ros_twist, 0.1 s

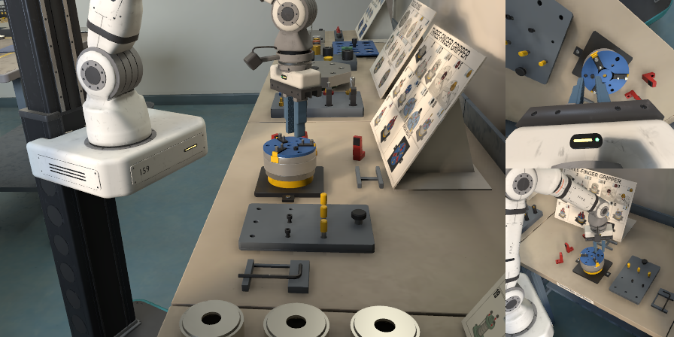R 484 81 133, -1 -1 -100, -89 46 0, 21. Base. Camera 981 -771 468, -53 75 -39, 83 56 -5

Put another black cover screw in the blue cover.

twist: {linear: {x: 0.050, y: -0.111, z: 0.021}, angular: {x: 0.00, y: 0.00, z: 0.88}}
gripper: {position: 0.023}
cmd_vel: {linear: {x: 0.000, y: 0.000}, angular: {z: 0.00}}
